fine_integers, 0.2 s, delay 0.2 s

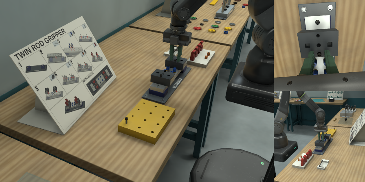R 411 116 95, 0 0 -100, -100 -3 0, 22. Base. Camera 53 1173 616, 39 -75 -53, -88 -47 1
41140,11620,9498,22575,-21843,-52,2150,0,0,0

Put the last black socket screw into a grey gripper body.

41156,14653,12191,24836,-19215,-61,2150,5,-22,0
